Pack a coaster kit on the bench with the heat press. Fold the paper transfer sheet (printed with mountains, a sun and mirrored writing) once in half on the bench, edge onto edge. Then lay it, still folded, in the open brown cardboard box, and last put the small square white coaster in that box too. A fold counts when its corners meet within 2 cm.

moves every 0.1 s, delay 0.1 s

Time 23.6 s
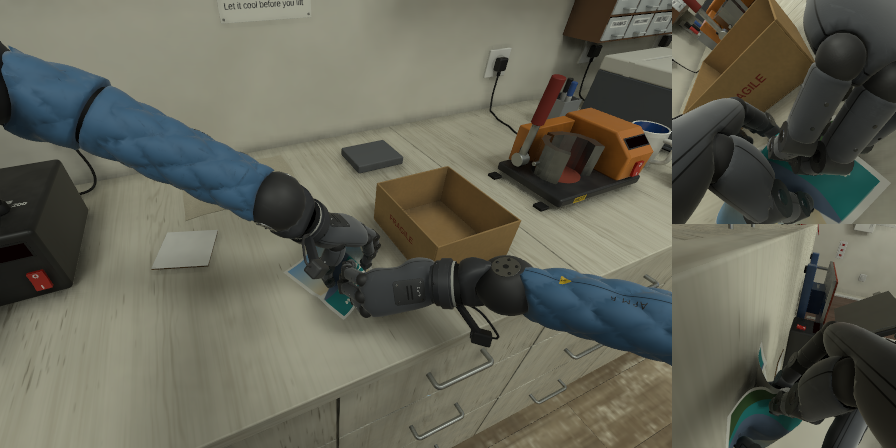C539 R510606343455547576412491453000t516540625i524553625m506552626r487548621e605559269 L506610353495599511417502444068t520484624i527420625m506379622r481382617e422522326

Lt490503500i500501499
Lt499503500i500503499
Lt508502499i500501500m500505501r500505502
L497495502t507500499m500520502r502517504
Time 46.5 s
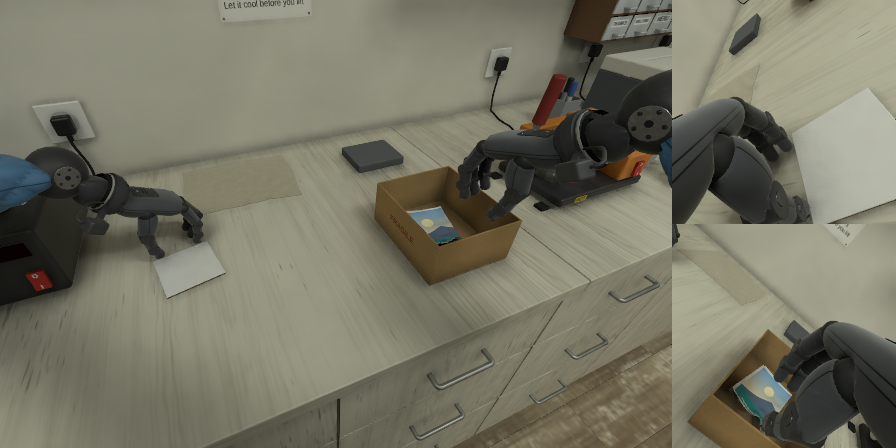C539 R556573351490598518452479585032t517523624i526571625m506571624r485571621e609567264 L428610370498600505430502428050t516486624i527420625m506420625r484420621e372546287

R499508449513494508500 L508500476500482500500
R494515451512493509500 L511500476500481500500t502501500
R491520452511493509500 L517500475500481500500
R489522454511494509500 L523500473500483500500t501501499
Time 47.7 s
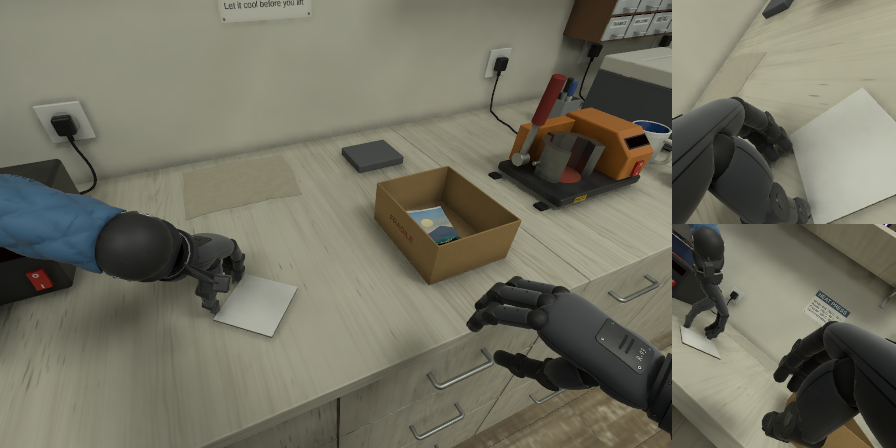C539 R547588306458577549450436558032t517523624i526571625m506571624r485571621e623594212 L459610343495600503482502402051t517487623i527420625m506420625r484420621e388525307

R500499499 L537499487500503500500
L537499487500505499500
L537499487500507499500
L537499488500508500500e534500517
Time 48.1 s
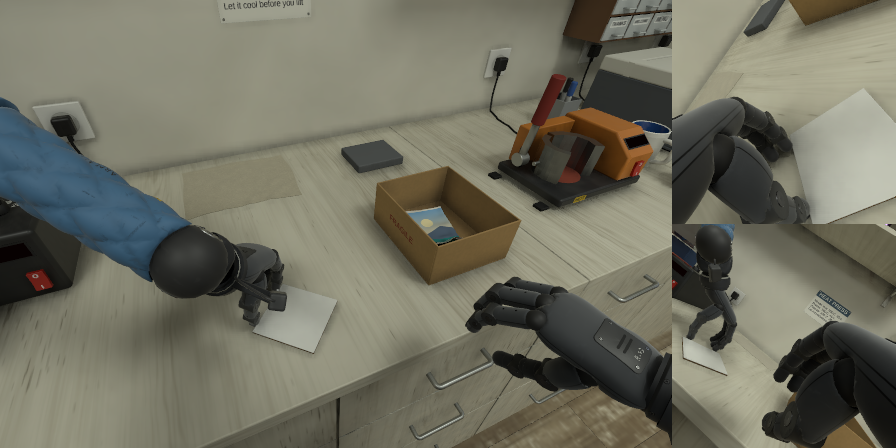C539 R547589306458577548450436558032t517523624i526571625m506571624r485571621e623594212 L475610337495600503478502403050t516486624i527420625m506420625r484420621e407519319

L537499488500511500500e533503513
R500499499 L537499488500514499500
L534499487500516499500
L532499487500517499500t502500500
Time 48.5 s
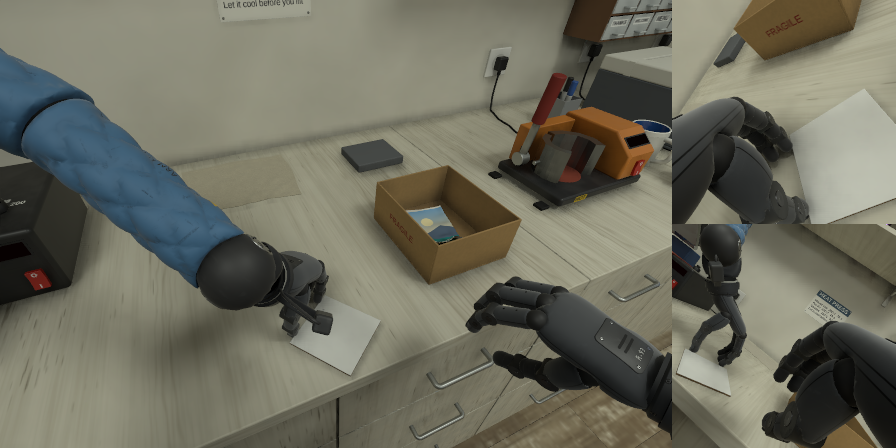C539 R547588306458577548450436558032t517523624i526571625m506571624r485571621e623593212 L492609332496600503462502408050t516486624i527420625m506420625r484420621e421518325

L526499489500515500500t501500499
L519499491501513500500
L513499494500510499500
L508499496500507499500
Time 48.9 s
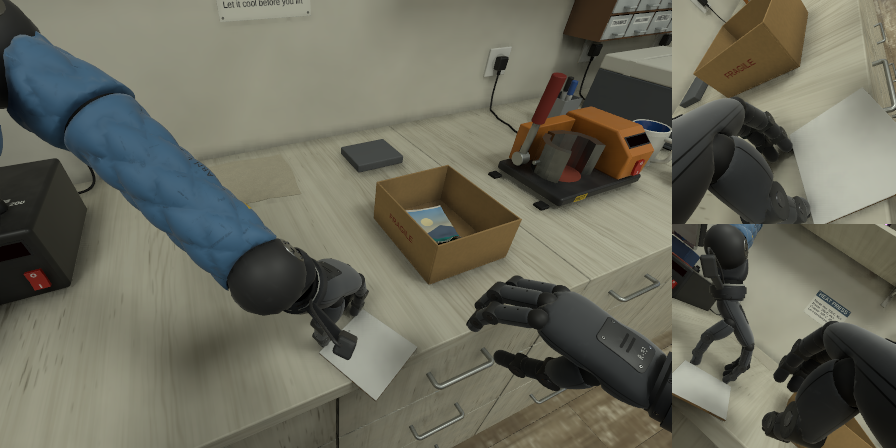C539 R547588306458577548450436558032t517523624i526571625m506571624r485571621e623593212 L504610327496600505442502419050t517486623i527420625m506420625r484420621e430517326

L504499497
L501499498500501500500
hold
hold
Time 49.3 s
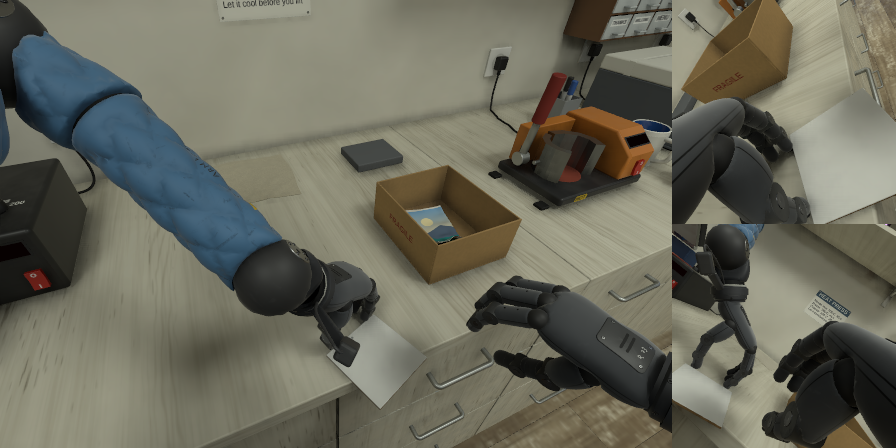C539 R547588306458577548450436558032t517523624i526571625m506571624r485571621e623593212 L506610326497600505436502423050t517486623i527420625m506420625r484420621e431517327

hold
hold
R499500500 L499500500
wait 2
Lt500500501i500501500
Lt499500501
R498499499t500498500i500501500m500501500r500502500 L499499500
R490504498501500501500t500493500i501506500m500506500r499507500 L497491501
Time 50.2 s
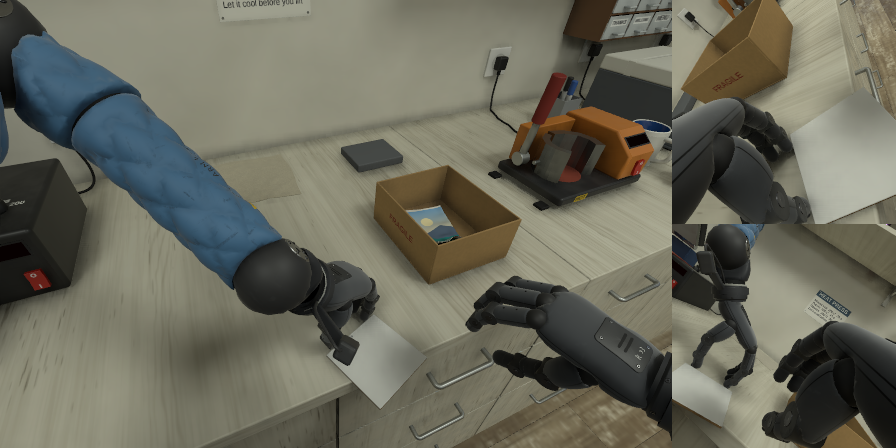C539 R547588306458577548450436558032t517523624i526571625m506571624r485571621e623594212 L506610326497600505436502423049t517486624i527420625m506420625r484420621e431517327

R480511495502499502500 L494479504i500499500e483492494
R471517493503498502500 L487470507500503499500e464494489
R464522491504498503500 L477466510500506499500e452489481
R467530492506498506500 L469468512500508498500e447488473
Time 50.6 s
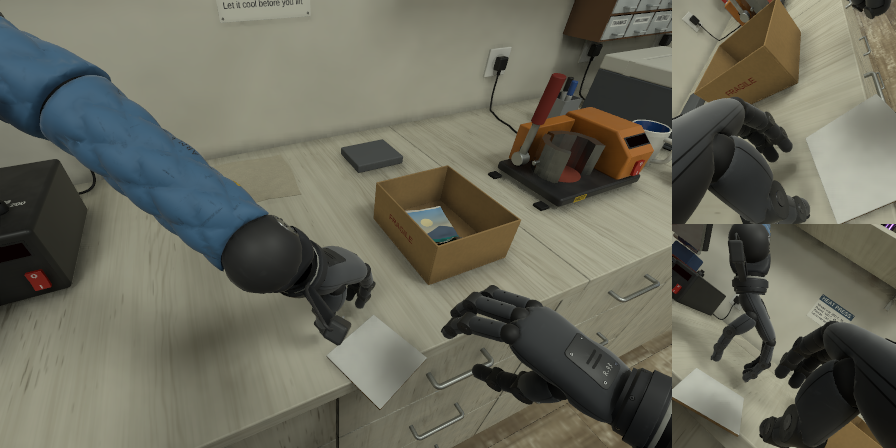C539 R539593305455574550450433555044t517516624i526577625m506577624r485578621e617600211 L503602328498600505435502424050t516486624i527420625m506420625r484420621e422514324

R476536494509498508500 L465471513500509498500e444495469
R485536499510499508500 L464474513500510498500e447501466
R490531505509500508500 L464474513500510498500e452503464
R492519509505501505500 L464474513500510498500e457509464
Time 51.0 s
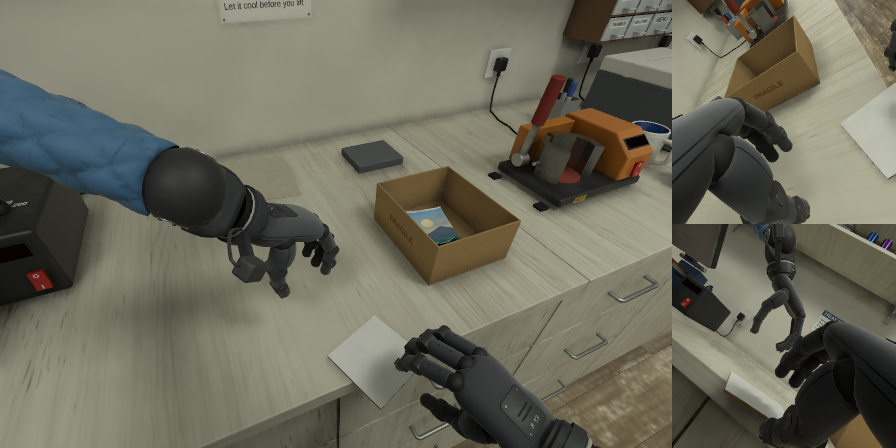C539 R528608304446563557457422545045t517516624i526577625m506577624r485578621e612605207 L489590335502600505425504433050t516486624i527420625m506420625r484420621e398512310

R492505511 L464473513501511498500e463518467
R491498508 L466475512501510499500e469526474
R494497505 L470478510500509499500
R498498502 L477484507500507500500
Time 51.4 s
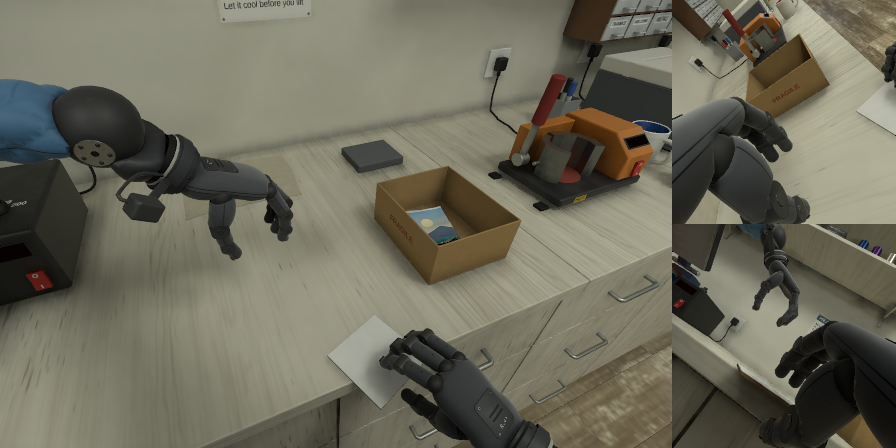C539 R524613308444558560461418542045t517516624i526577625m506577624r485578621e612605212 L474579341507600505416508446050t516486624i527420625m506420625r484420621e380521295

L484488504500505501500
L491492502500503501500
R500498499
hold
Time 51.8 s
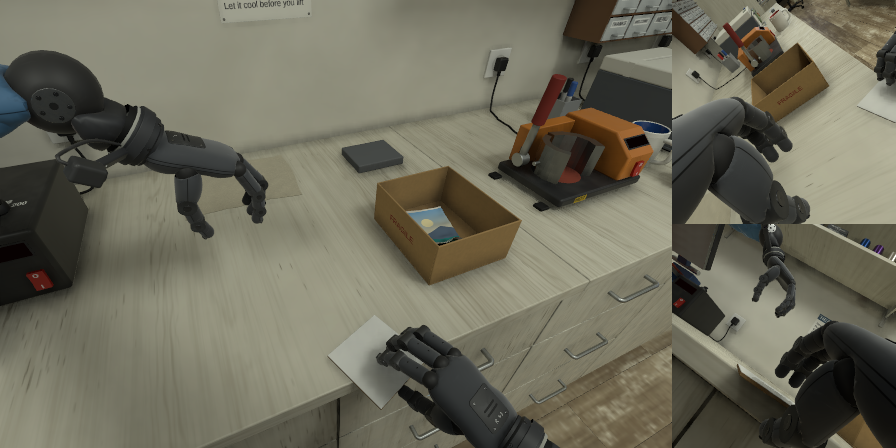C539 R524613309444558560460418542045t517516624i526577625m506577624r485578621e611606213 L466574343508600504412509453050t516486624i527420625m506420625r484420621e375530291

hold
hold
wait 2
R501499498 L501498498
hold
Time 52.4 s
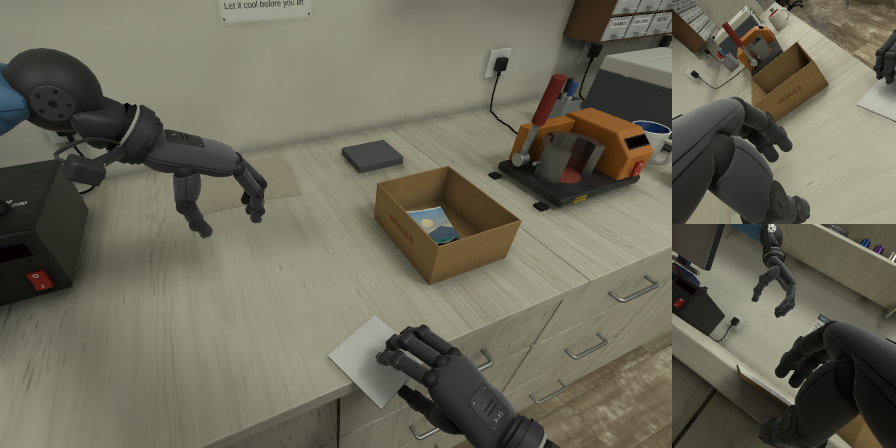C539 R523613309444558560460418542045t517516624i526577625m506577624r485578621e610606213 L466574343508600504412509453050t516486624i527420625m506420625r484420621e375529291

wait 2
Rt500506500i500496500m500496500r500496500
Rt500507500i500495500r500495500
Rm500496500
Rt500505500i500496500m500496500r500495500
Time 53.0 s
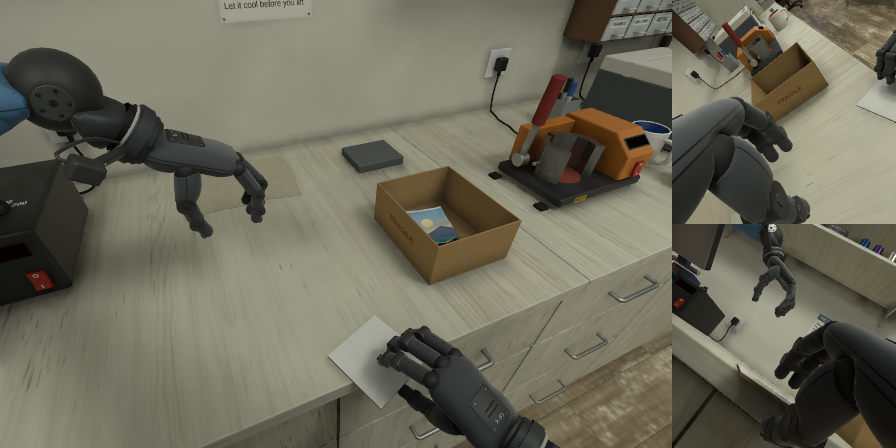C539 R524613309444558560460418542038t517520624i526574625m506575624r485575621e611606213 L466573343508600504412509453050t516486624i527420625m506420625r484420621e375529291

Rt500504500i500496500m500496500r500495500
Rt500504500i500496500m500496500
Rt500504500i500496500m500496500r500496500
Rt500504500i500496500m500496500r500496500
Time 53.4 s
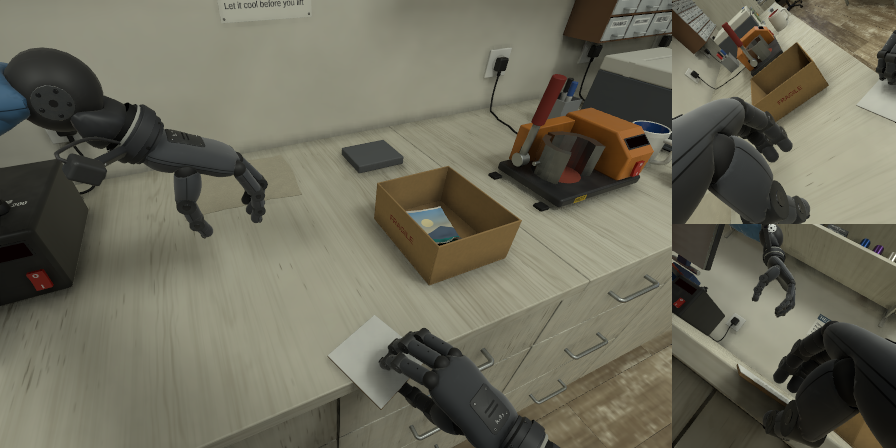C539 R524613309444558560460418542028t517525624i526569625m506570624r485570621e611606213 L466573343508600504412509453050t516486624i527420625m506420625r484420621e375529291

Rt500504500i500496500m500496500r500496500
Rt500505500i500496500m500496500r500496500
Rt500505500i500496500m500496500r500496500
Rt500505500i500495500m500496500r500496500
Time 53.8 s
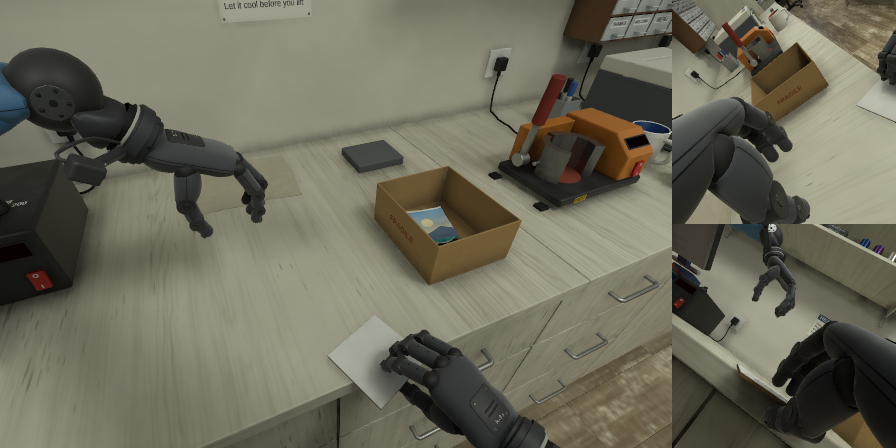C539 R524613309444558560460418542019t517530624i525565625m506565624r486565621e611606213 L466573343508600504412509453050t516486624i527420625m506420625r484420621e375529291

Rt500505500i500495500m500496500r500496500
Rt500505500i500495500m500496500r500496500
Rt500505500i500495500m500496500r500496500
Rt500500499i500499500m500495501r500495500
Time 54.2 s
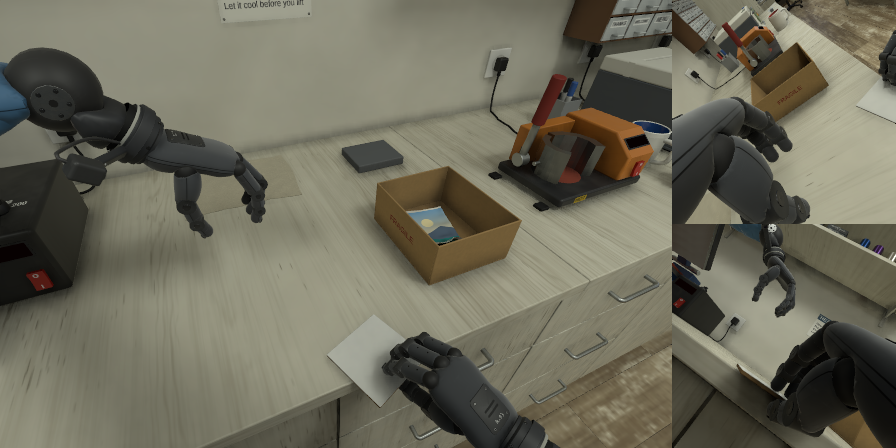C539 R524613309444558560460418542009t517535624i525560625m506560624r486560621e611606213 L466573343508600504412509453050t516486624i527420625m506420625r484420621e375529291

Rt500505498i500497499m500499500r501494500
Rt502518494i499491497m500497498
Rt504530488i499485494m500494496
Rt505533484i499483492m500491495r500495498
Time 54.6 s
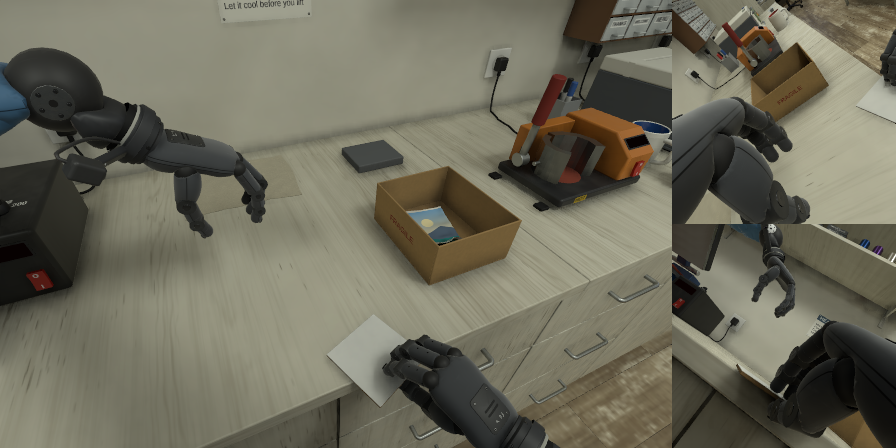C539 R524613309444557560461418542007t517535624i524558625m506559625r487555621e611606213 L466573343508600504412509453050t516486624i527420625m506420625r484420621e375529291

R500498499t504530485i499482492r501493497
R500494499t504528486m500490495
R500483499t505527487
R501467501
